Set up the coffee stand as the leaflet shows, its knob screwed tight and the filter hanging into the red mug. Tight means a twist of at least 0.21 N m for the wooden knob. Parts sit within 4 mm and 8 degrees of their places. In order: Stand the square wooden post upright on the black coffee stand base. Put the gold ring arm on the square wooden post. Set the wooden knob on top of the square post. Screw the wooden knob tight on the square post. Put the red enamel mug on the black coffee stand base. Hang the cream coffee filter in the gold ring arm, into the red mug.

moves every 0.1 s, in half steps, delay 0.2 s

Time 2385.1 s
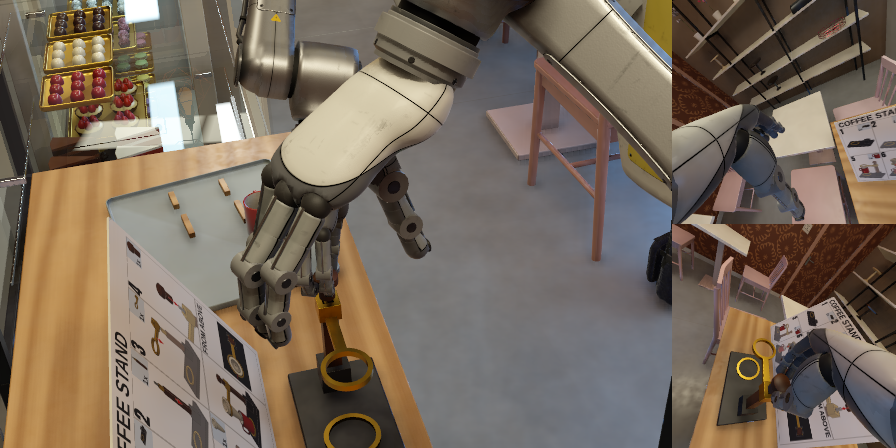C536 R483680471500600500473500404028t515529634i525573635m507573635r489543565e485583568 L491603374500600500583500556104t509510633i525388635m507387635r489387631e575600347

Ri500501500r500500502
Ri500501500m500501500r500500504
Rt500499500i500502500r500500504
Rr500500503
Rr500500502
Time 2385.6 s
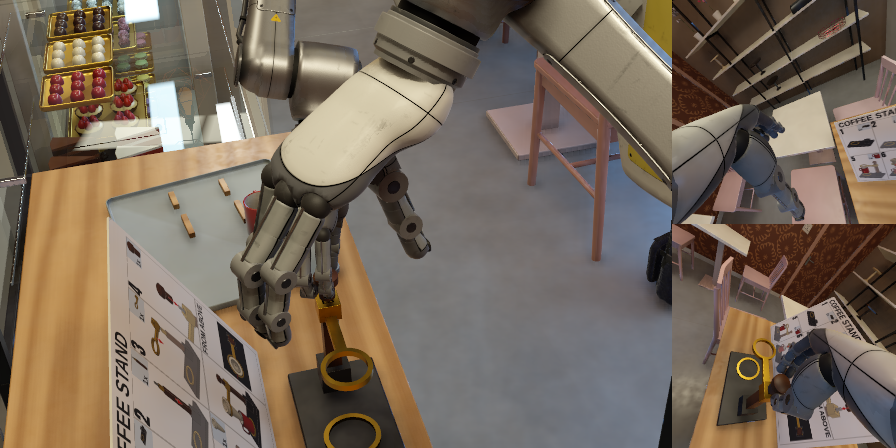C536 R483680471500600500473500404033t515526634i525575635m507576635r489543567e485583568 L491603374500600500583500556104t509510633i525388635m507387635r489387631e575600347

Rt500502501i500498501m500497501r500500502
Rt501504501i500497501m500496501
Ri500496500m500496500
Rt501505500i500494500m500495500
Rt500504499i500497499m500497499
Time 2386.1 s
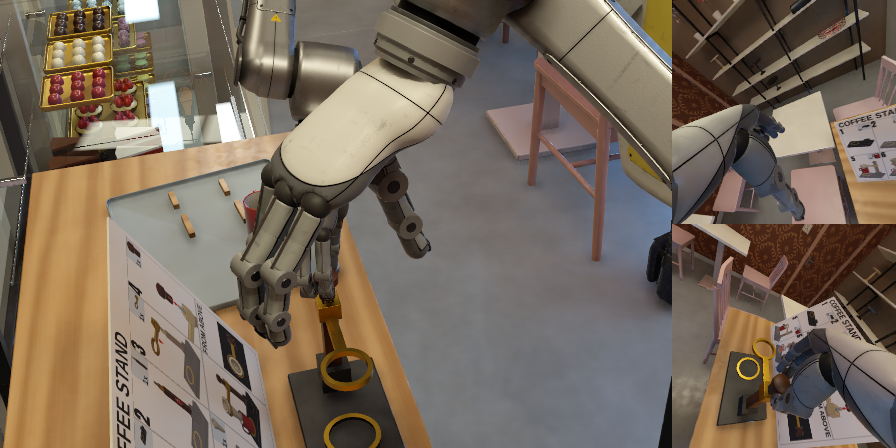C536 R483680471500600500473500404030t515528635i525574636m507573636r489543571e485583568 L491603374500600500583500556104t509510633i525388635m507387635r489387631e575600347

Rt501511497i500495499m500495498r500500497
Rt502519494i499492497m500492496
Rt502522493i499490497m500490496r500500497
Rt502522493i498490497m500489496r500500497
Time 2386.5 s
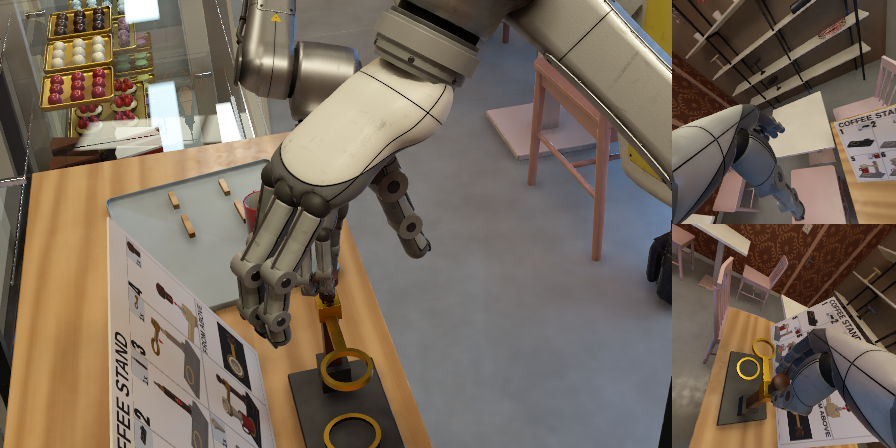C536 R483680471500600500473500404023t515531634i526570635m507570635r489543570e485583568 L491603375500600500583500556104t509510633i525388635m507387635r489387631e575600347

Rt502522493r500500497
Rt502521493r500500497
Rt501520494m499490497r500501497
Rt501520494i499491498m499491497r500501497
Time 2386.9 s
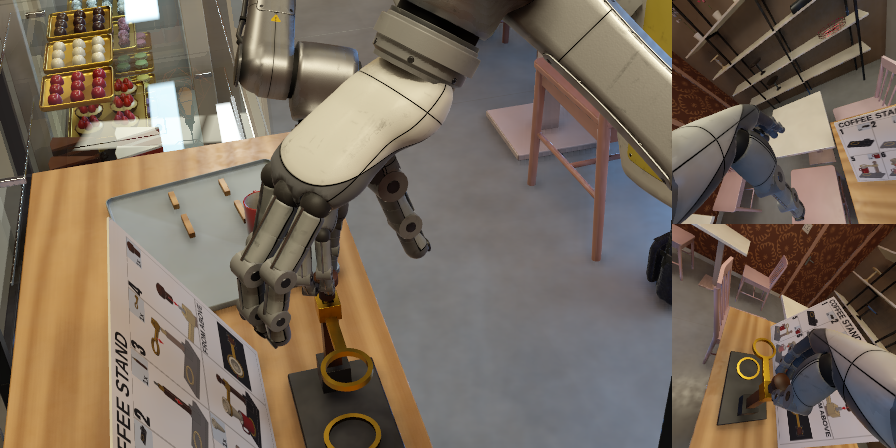C536 R483680471500600500473500404022t515532634i525569635m507570635r489543566e485583568 L491603375500600500583500556104t509510633i525388635m507387635r489387631e575600347

Rt501510497i500496499m500495498r500500499
Rt500501500i500500499m501500500r500499502
Rt500499500i500501500m501501500
hold
Rt500500499i500501500m500501499
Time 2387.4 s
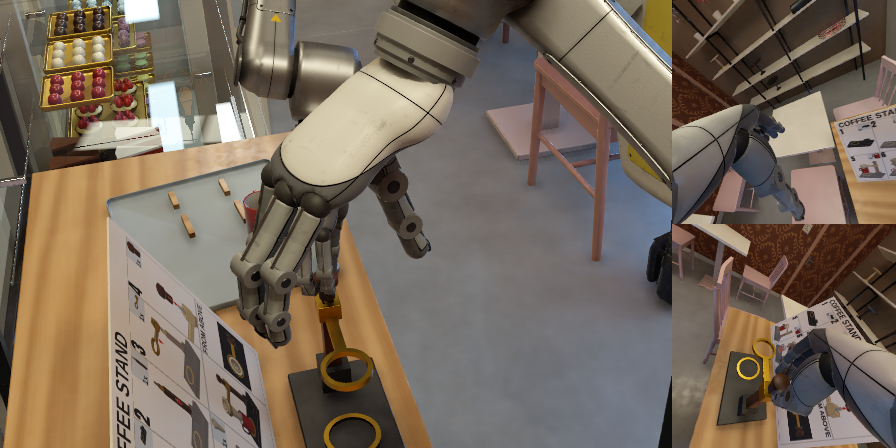C536 R483680471500600500473500404024t515530634i526570635m507570635r489543565e485583568 L491603374500600500583500556104t509510633i525388635m507387635r489387631e575600347

Rt500500499i500501500m500501500
Rt499497500i500504500m500505500
Rt499496500
Rm500503500
Ri500502500r500500502
Rm500501500r500500504
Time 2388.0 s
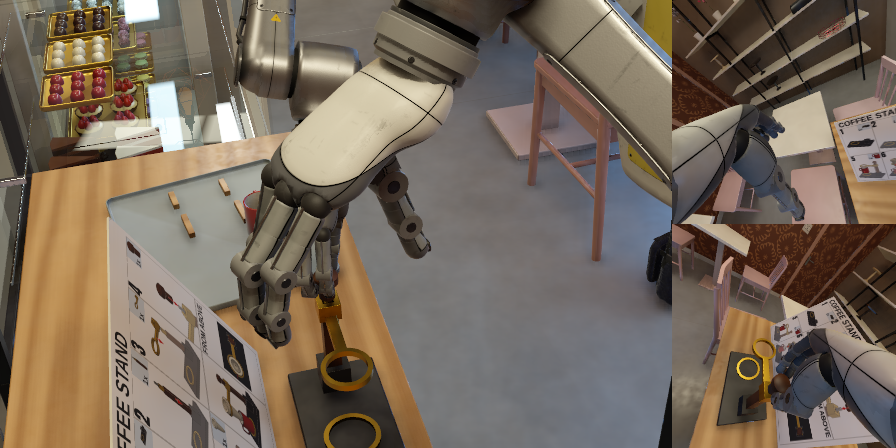C536 R483680471500600500473500404033t515526634i526574635m507576635r489543566e485583568 L491603374500600500583500556104t509510633i525388635m507387635r489387631e575600347

Rr500500504
Ri500501500r500500503
Rr500500502
Rt500502500i500498500m499497500
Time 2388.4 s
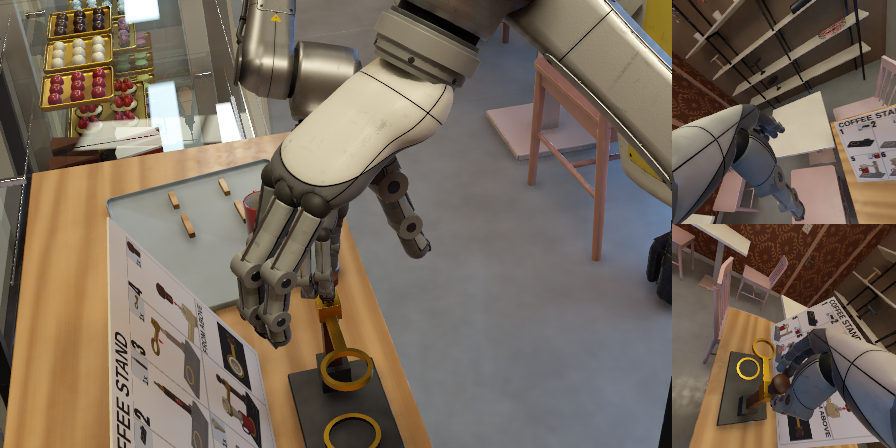C536 R483680471500600500473500404035t514525634i526576635m507576635r489543569e485583568 L491603374500600500583500556104t509510633i525388635m507387635r489387631e575600347

Rt501504500i500496500m499495500
hold
Ri500496500m500495500
Rt500503500i500496500
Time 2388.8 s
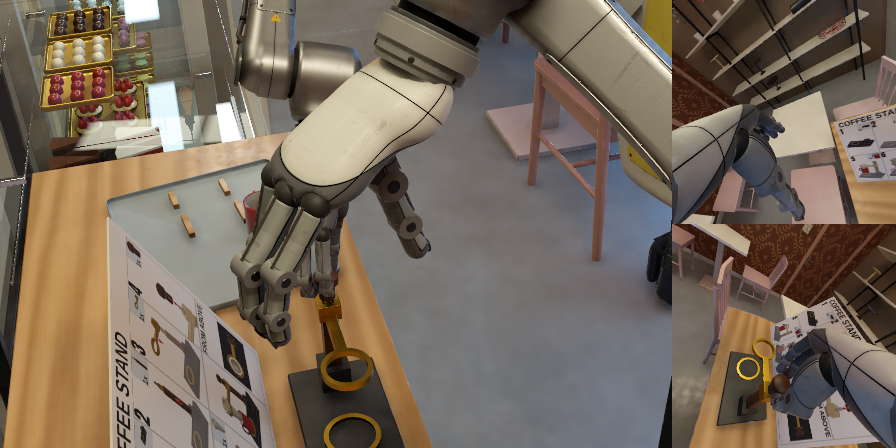C536 R483680471500600500473500404030t515528634i526573635m507573635r489543571e485583568 L491603374500600500583500556104t509510633i525388635m507387635r489387631e575600347

hold
Rt500499500i500501500m500499500
Rt500507498i499498499m500496498r500500499
Rt501517496i499493498m500491497r500500497
Rt502519495i499491498m500490496
Rt501518495r500500497
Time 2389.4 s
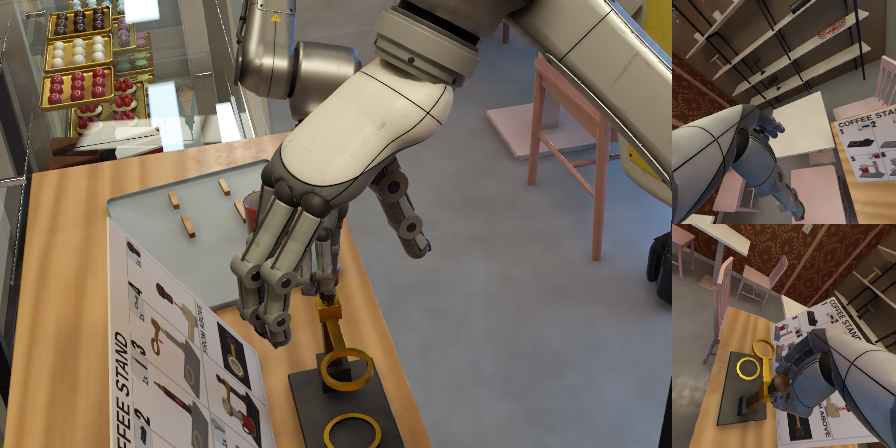C536 R483680471500600500473500404024t515530633i525570635m507570635r489543571e485583568 L491603374500600500583500556104t509510633i525388635m507387635r489387631e575600347

Rt501519494i499490497m499489496r500500497
Rt501519494r500500497
Rt501519494r500500497
Rt501519495i498492498r500501497
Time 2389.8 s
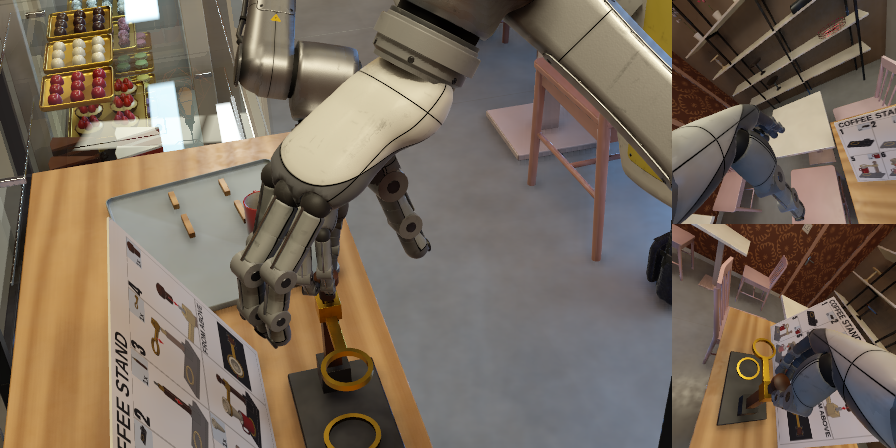C536 R483680471500600500473500404022t515531634i526569635m507569635r489543567e485583568 L491603375500600500583500556104t509510633i525388635m507387635r489387631e575600347

Rt501510498i499496499m500495498r500500499
Rt500500499i501500500m501500500r500500502
Rt500499500i501500500m500501500
Ri500501500
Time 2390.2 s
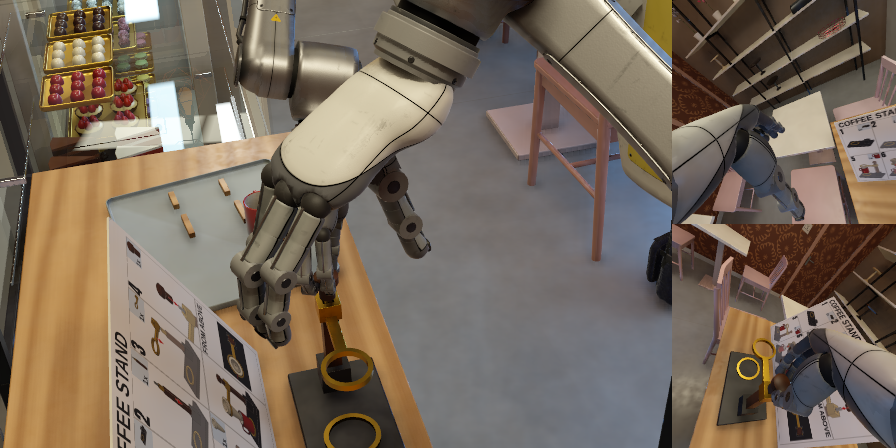C536 R483680471500600500473500404022t515530634i526569635m506569635r489544564e485583568 L491603375500600500583500556104t509510633i525388635m507387635r489387631e575600347

Rt500499500m500501500
Ri499502500m500501500
Rt499496500i500504500m500505500
hold
Rt500498500i500504500m500505500r500500501
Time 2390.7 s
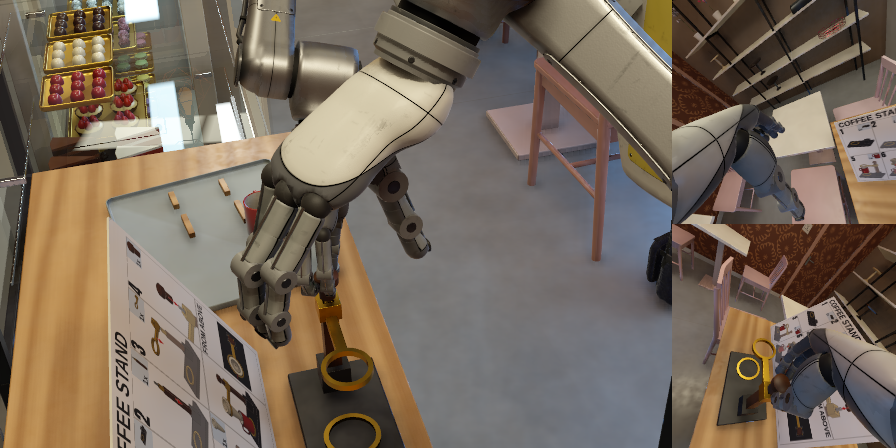C536 R483680471500600500473500404028t515527634i526571635m506572635r489543566e485583568 L491603374500600500583500556104t509510633i525388635m507387635r489387631e575600347

Rr500500503
Ri500502500r500500504
Rr500500504
Rt500499500i500501500
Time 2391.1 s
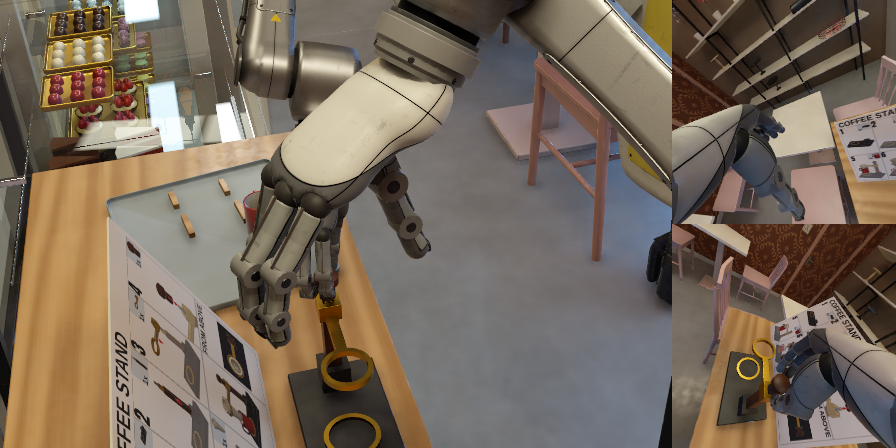C536 R483680471500600500473500404034t514525634i526575635m506576635r489543569e485583568 L491603374500600500583500556104t509510633i525388635m507387635r489387631e575600347

hold
Rt500502500i500497500m501497500
Rt501504500i500496500m501495500
Ri500496500
Ri500496500m500495500
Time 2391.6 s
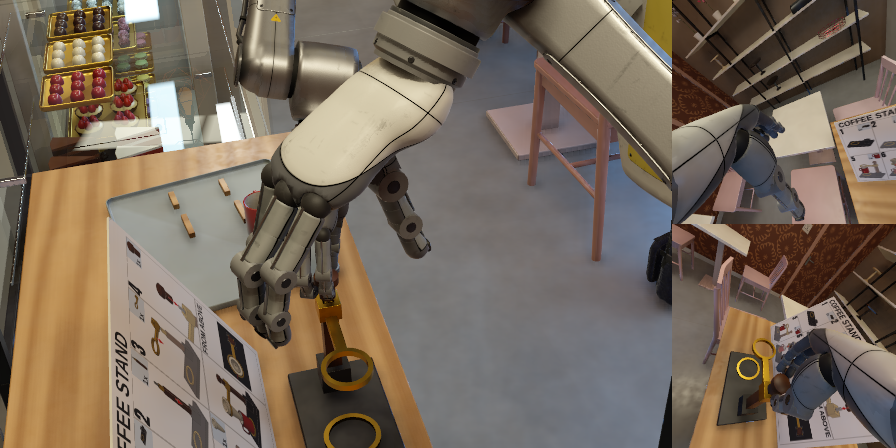C536 R483680471500600500473500404031t515527634i526574635m507574635r489543571e485583568 L491603374500600500583500556104t509510633i525388635m507387635r489387631e575600347

Rt500502500i500496500
Rt500503500
Rt500499500i500501500
Rt500508498i499497499m499495498r500500499
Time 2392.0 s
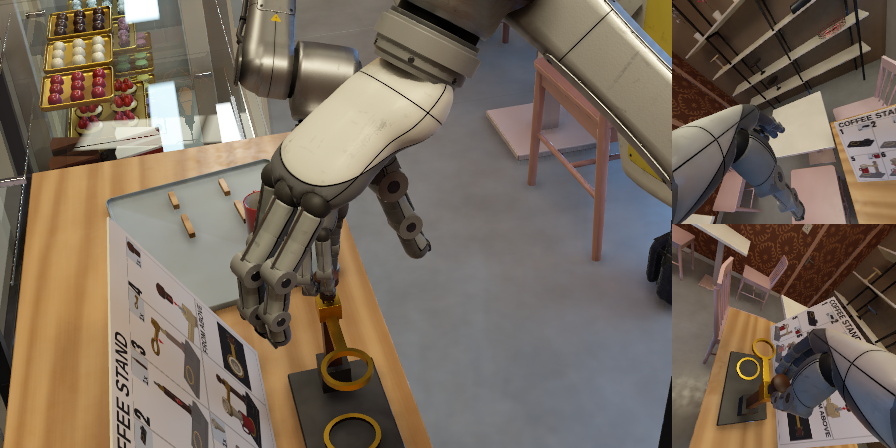C536 R483680471500600500473500404026t515528634i526570635m507570636r489543571e485583568 L491603374500600500583500556104t509510633i525388635m507387635r489387631e575600347

Rt501517496i498492498m499491497r500500497
Rt502520495i498491498m499490496
Rt501518495r500500497
Rt500509498i500496499m500496499r500500499
Rt500499500i501500500m501500500r500500502
Rt500499500i500501500m500501500
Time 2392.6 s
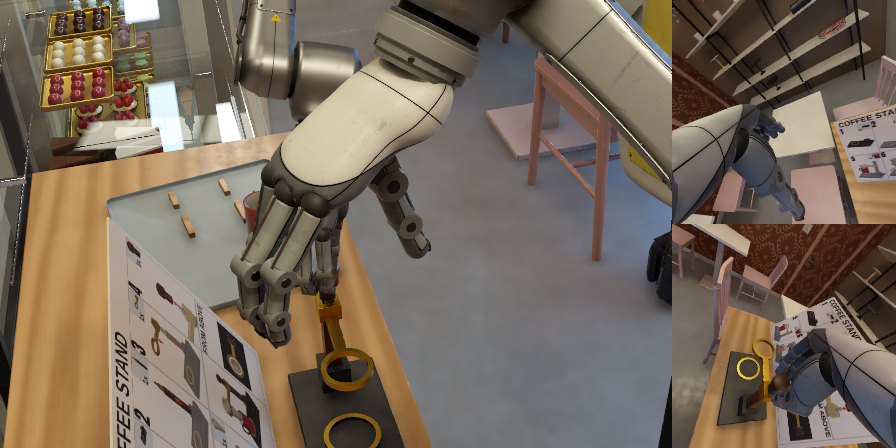C536 R483680471500600500473500404023t515531634i525569635m506569635r489543567e485583568 L491603375500600500583500556104t509510633i525388635m507387635r489387631e575600347

Rt500499500
Rt500499500i500501500m500501500
Rt500499500i500502500m500502500
Rt499496500i500504500m500504500
hold
Rt500498500i500503500m500504500
Ri500502500r500500501
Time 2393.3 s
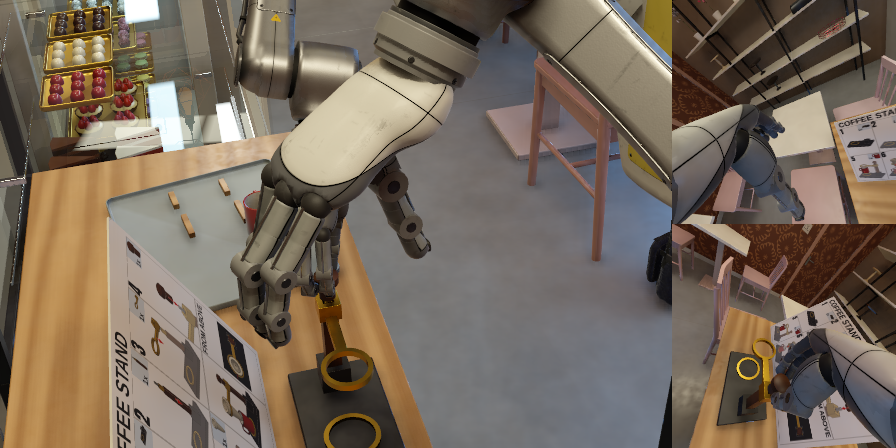C536 R483680471500600500473500404030t515526634i525573635m506573635r489543570e485583568 L491603374500600500583500556104t509510633i525388635m507387635r489387631e575600347

Ri500502500
Rm500501500r500500501
hold
Rt500499500
hold
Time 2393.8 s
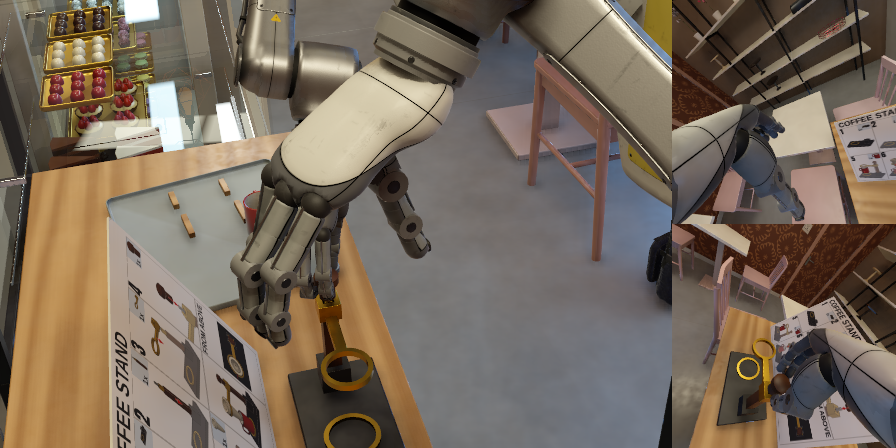C536 R483680471500600500473500404036t514525634i525576635m506576635r489543571e485583568 L491603374500600500583500556104t509510633i525388635m507387635r489387631e575600347

hold
Rt500503500i500497500m500496500
Rt501504500i500495500m500495500
Rm500495500
Rt500503500i500495500m500495500
Rt500503501
hold
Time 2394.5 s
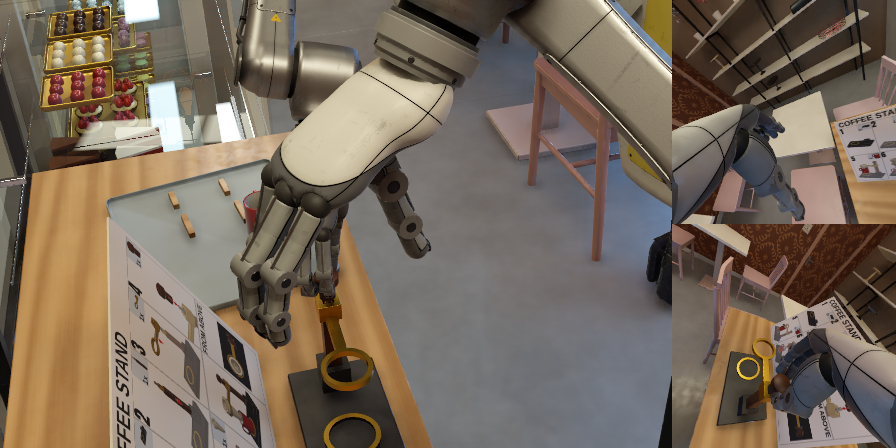C536 R483680471500600500473500404027t515528634i525571635m506571635r489543571e485583568 L491603374500600500583500556104t509510633i525388635m507387635r489387631e575600347

Rt500504499i500498499m500498499
Rt501513496i499494498m500494497r500500497
Rt501517494i499492497m500492496
Rt501515495i499493498r500500497
Rt501515495i499493498m500492497r500500497
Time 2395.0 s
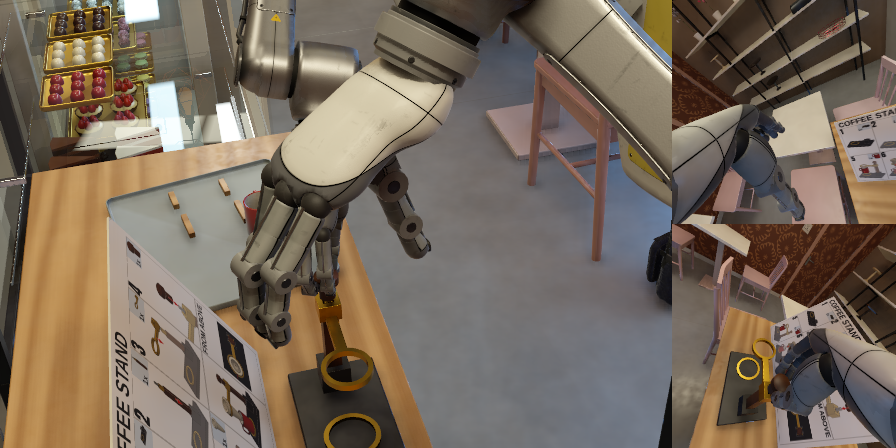C536 R483680471500600500473500404023t515530634i526569635m506569635r489543569e485583568 L491603374500600500583500556104t509510633i525388635m507387635r489387631e575600347

Rt500508498i499496499m500496499r500500499
Rt500500501i500501500m500500501r500500501
Rm500501500r500500502
Rt500499500i500501500
Ri500501500m500501499
Rt500499499i500501500m500501500
Rt499496500i500504500m500505500
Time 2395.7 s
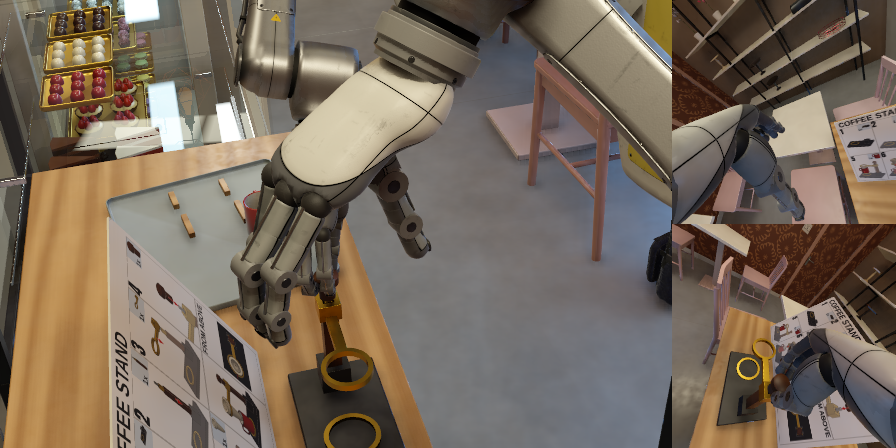C536 R483680471500600500473500404026t515528634i526571635m507571635r489543568e485583568 L491603374500600500583500556104t509510633i525388635m507387635r489387631e575600347

Rm500504500
Rt500498500i500504500m500504500r500500501
Rm500502500r500500502
Ri500502500r500500502
Rm500501500r500500502
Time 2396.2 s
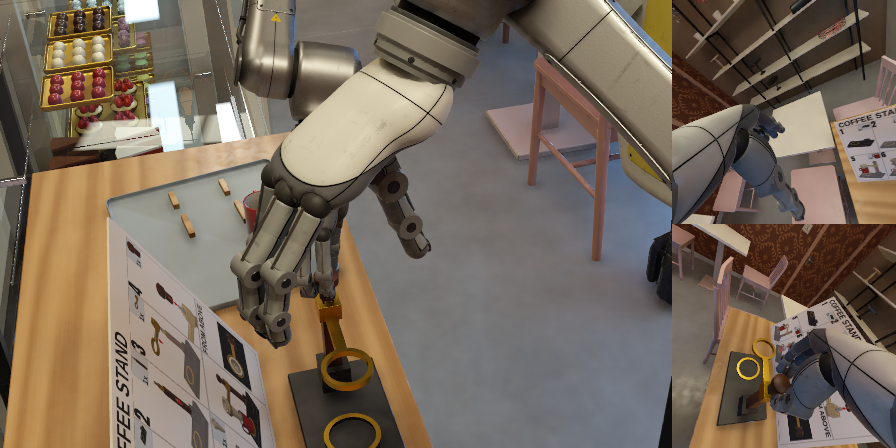C536 R483680471500600500473500404034t514525634i526575635m507576635r489543570e485583568 L491603374500600500583500556104t509510633i525388635m507387635r489387631e575600347

Rt500499500
hold
Rt500503500i500498500m500497500
Ri500496500m500495500
Rt501504500
Rt500503500i500496500m500495500
Rt500503500i500496500
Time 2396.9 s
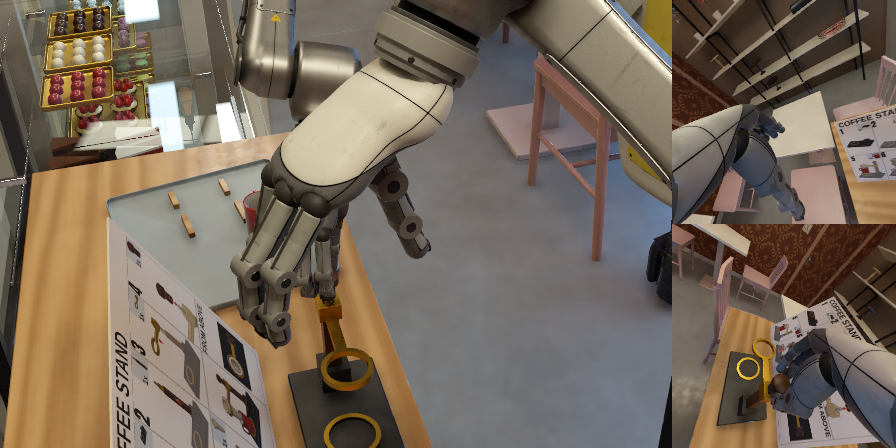C536 R483680471500600500473500404028t515528634i526573635m507572635r489543571e485583568 L491603374500600500583500556104t509510633i525388635m507387635r489387631e575600347

Rt500499500i500499500m501500500
Rt500507499i499499500m500497499r500500499
Rt501513497i499496499m500494498r500500497
Rt501516496i499494498m499493497
Rt501517495i499492498m499491497r500500497
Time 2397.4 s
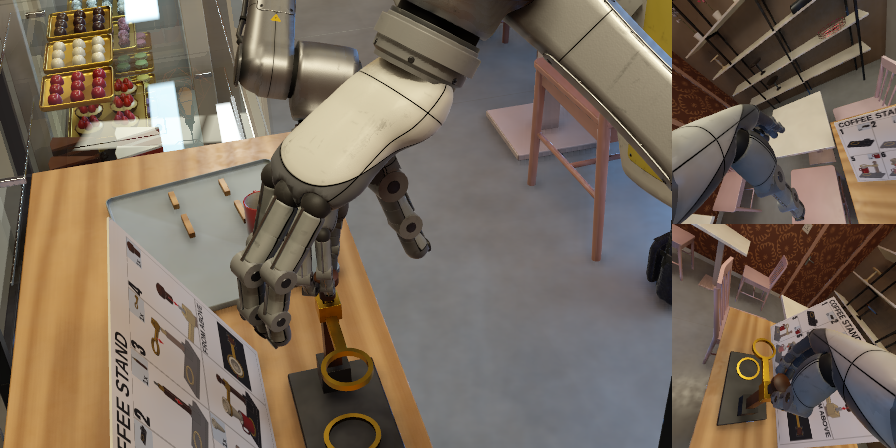C536 R483680471500600500473500404024t515530634i525570635m507570635r489543570e485583568 L491603375500600500583500556104t509510633i525388635m507387635r489387631e575600347

Rt501517495m500490497r500500497
Rt501516495m500491497r500500497
Rt501515496m500492497r500500497
Rt501514496i499494498r500501497
Rt501514496m500493497r500501497
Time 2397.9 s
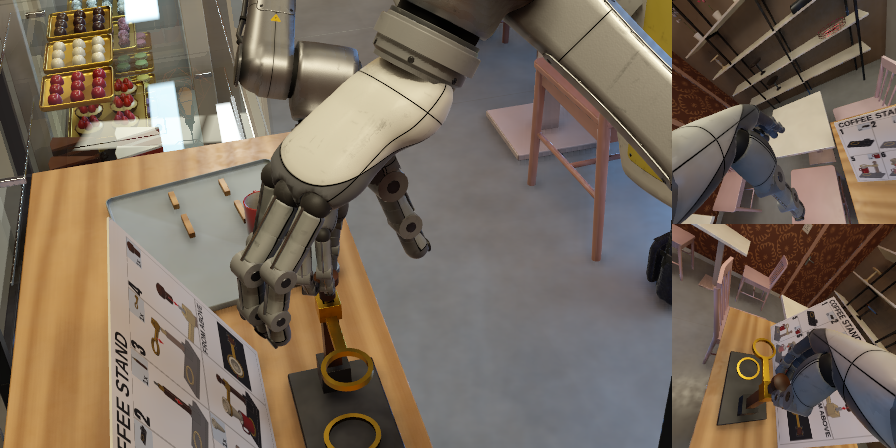C536 R483680471500600500473500404022t515531634i525569635m507569635r489544566e485583568 L491603375500600500583500556104t509510633i525388635m507387635r489387631e575600347

Rt500507499i500497500m500496499r500500499
Rt500501500i500500501m500500501r500499502
Rt500499500i500501500m500501500
hold
Rt500500499i500501499m500501499
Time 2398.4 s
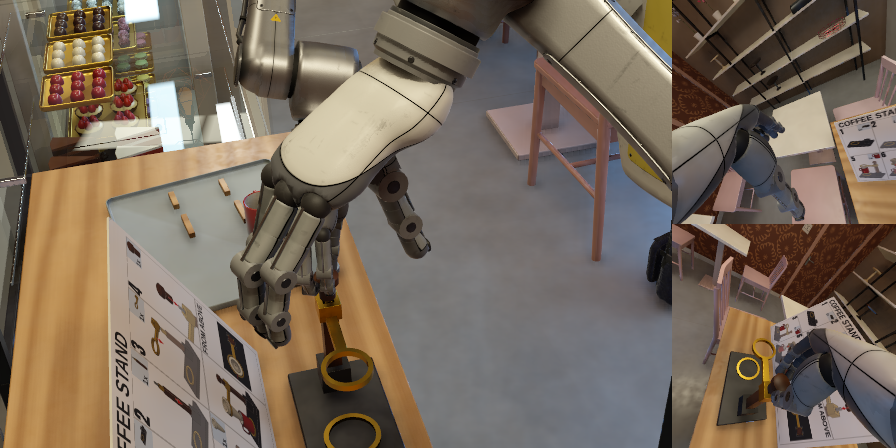C536 R483680471500600500473500404024t515530634i526570636m507570636r489544564e485583568 L491603374500600500583500556104t509510633i525388635m507387635r489387631e575600347

Rt500499500i500502500m500501500
Rt499496500i500505500m500505500
Rt499496500i500504500
Rm500504500r500500501
Rt500499500i500501500m500502500r500500503
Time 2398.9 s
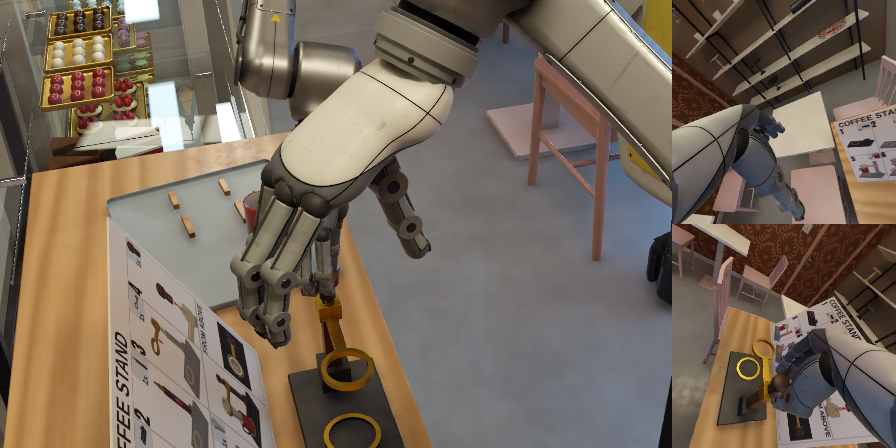C536 R483680471500600500473500404031t515527634i525574635m507573635r489543565e485583568 L491603374500600500583500556104t509510633i525388635m507387635r489387631e575600347

Ri500501500r500500505
Rm500501500
Rr500500503
hold
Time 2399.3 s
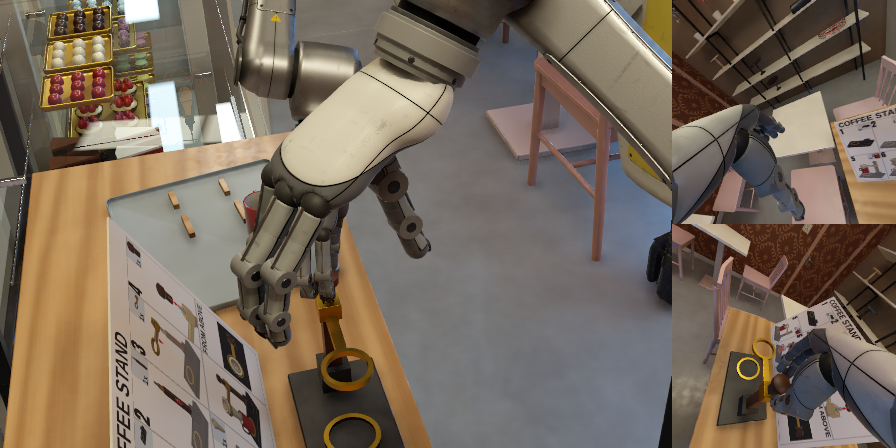C536 R483680471500600500473500404035t514525634i526576635m507576635r489543569e485583568 L491603374500600500583500556104t509510633i525388635m507387635r489387631e575600347

Rt500503500i500498500m500496500r500500501
Rt501504500i500497500m500495500
Rt501504500m500495500
Rt501504500i500497500m500495500
Ri500497501
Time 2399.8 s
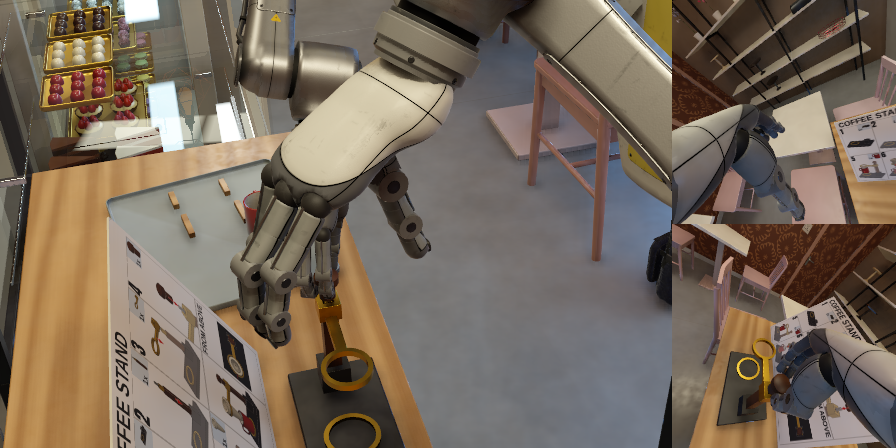C536 R483680471500600500473500404031t515527634i526574635m507574635r489543571e485583568 L491603374500600500583500556104t509510633i525388635m507387635r489387631e575600347

Rt500498500i500497500
Rt500501500i500501500
Rt501510498i499498499m500495498r500500499
Rt502519495i499494498m500491496r500500497
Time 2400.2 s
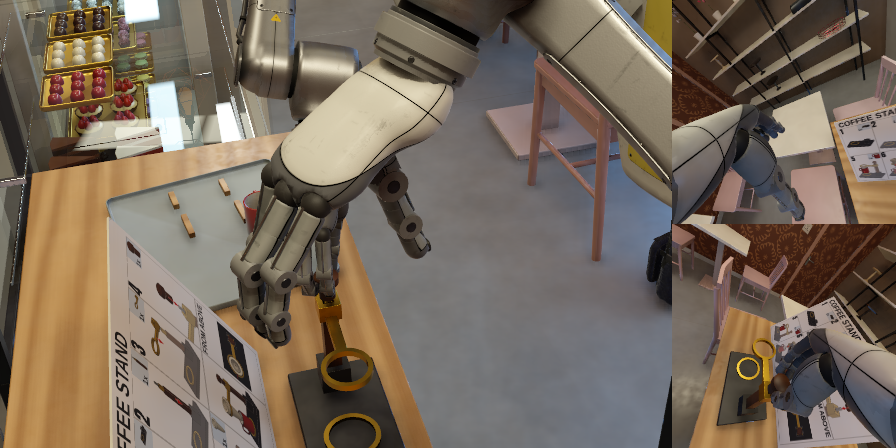C536 R483680471500600500473500404026t515528634i526570635m507570636r489543571e485583568 L491603375500600500583500556104t509510633i525388635m507387635r489387631e575600347

Rt502524493i499490497m499488495
Rt502522493r500500497
Rt501511497i499496499m500494498r500500499
Rt500499500i500501500m501500500r500500502
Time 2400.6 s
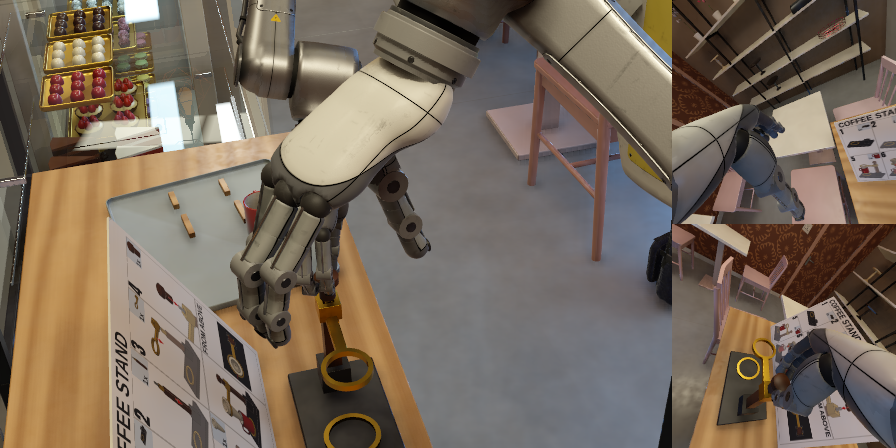C536 R483680471500600500473500404022t515531634i525570635m506569635r489543568e485583568 L491603375500600500583500556104t509510633i525388635m507387635r489387631e575600347

Rt500499500m501501500
Rt500499500i500501500m500501500
Rt500499500i500501500m500501500
Rt500499500i500502500m500502500
Rt499496500i500504500m500505500
Ri500503500m500504500
Rt500498500m500503500
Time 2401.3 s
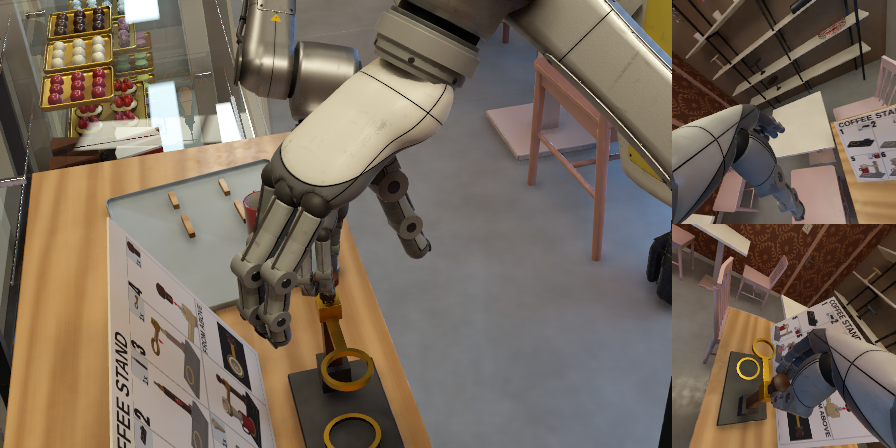C536 R483680471500600500473500404028t515528634i525572635m507572635r489543570e485583568 L491603374500600500583500556104t509510633i525388635m507387635r489387631e575600347

Ri500501501m500502500r500500501
Ri500501501
Rt500499500i500501500
Ri500501500
hold
Rt501503500i500496500m500496500
Rt501504500i500495500m500495500
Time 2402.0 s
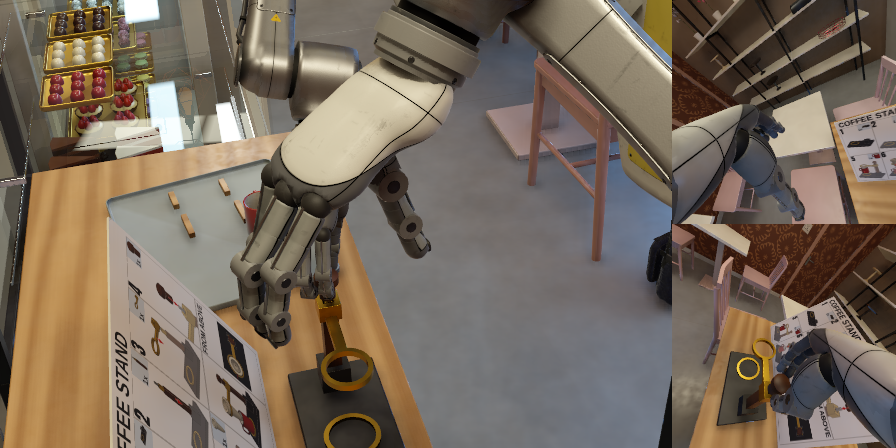C536 R483680471500600500473500404035t514525634i525576635m507577636r489543571e485583568 L491603374500600500583500556104t509510633i525388635m507387635r489387631e575600347

Rt501504500i500495500m500495500
Rt501503500i500496500m500495500
Rt500503500
Rt500499500i500499500m500499500
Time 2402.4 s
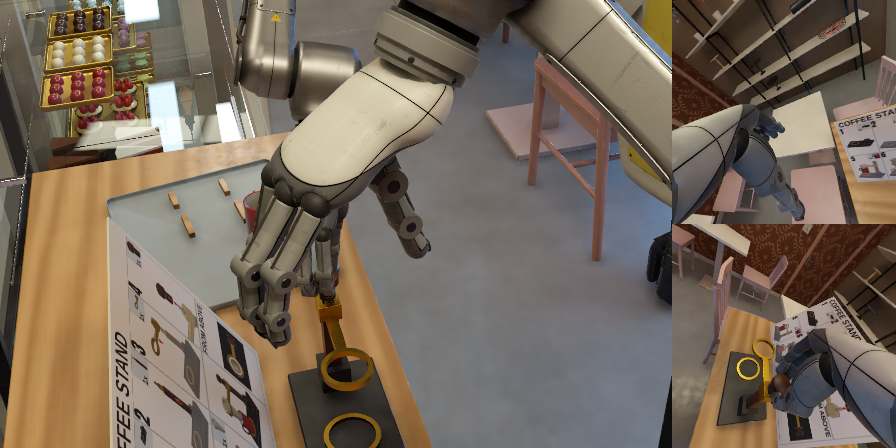C536 R483680471500600500473500404027t515528634i525571635m507571636r489543571e485583568 L491603375500600500583500556104t509510633i525388635m507387635r489387631e575600347

Rt500508498i499496499m500496498r500500499
Rt501517495i499492497m499492496r500500497
Rt502523493i499490496m499489495
Rt502521493i499490497r500500497
Rt501518495i499491498m500491497r500500497
Rt501515496i499493498m500493497r500500497
Rt501514496m500493498r500500497
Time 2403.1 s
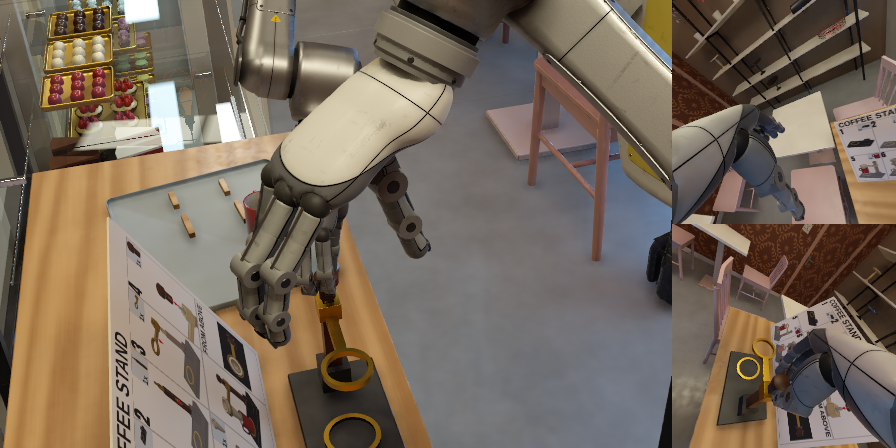C536 R483680471500600500473500404022t515531633i526569635m506569635r489543567e485583568 L491603375500600500583500556104t509510633i525388635m507387635r489387631e575600347

Rt500514497r500501497
Rt500513497i499494499m500494498r500501497
Rt500507499i499497500m500497499r500500499
Rt500500499i500499500m500500499r500499502
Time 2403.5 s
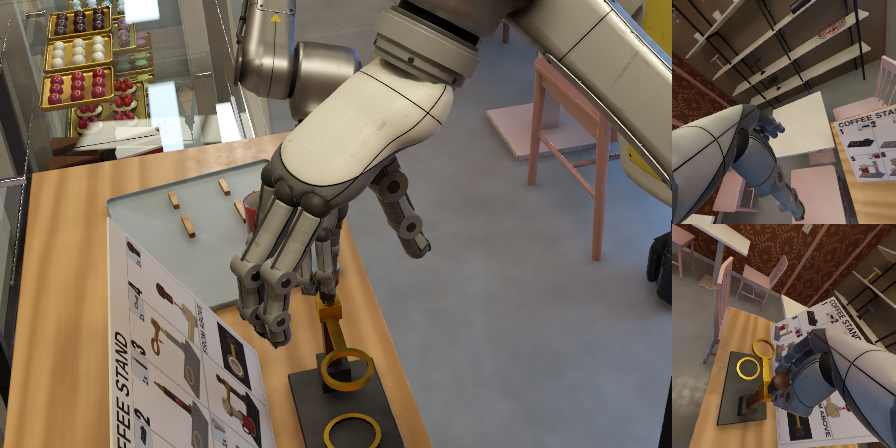C536 R483680471500600500473500404022t515531634i526569635m506569635r489544563e485583568 L491603374500600500583500556104t509510633i525388635m507387635r489387631e575600347

Ri500500499m500501500
Rt500500499i500501500
Rt500499500i500501500m500501500
Ri500502500m500501500
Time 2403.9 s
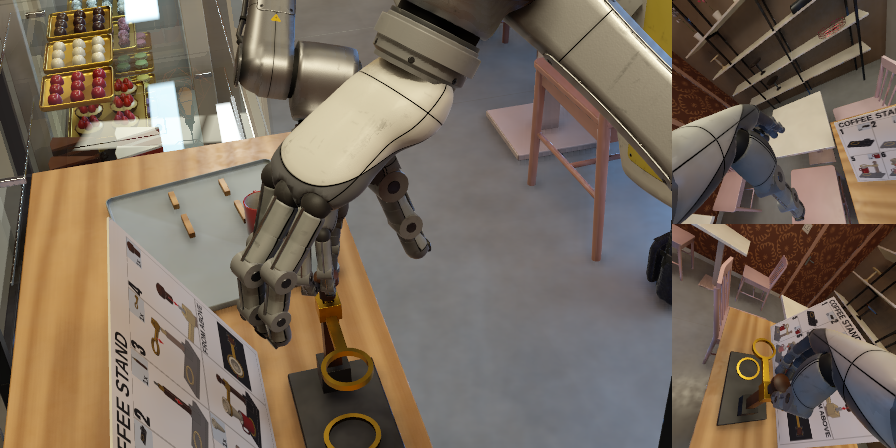C536 R483680471500600500473500404026t515528633i526570635m506571635r489543565e485583568 L491603374500600500583500556104t509510633i525388635m507387635r489387631e575600347

Rt499496500i500504500m500505500
hold
Rt500498500i500504500m500504500r500500502
Rm500502500r500500504
Rt500500501i500502500r500500505
Rm500501500r500500504
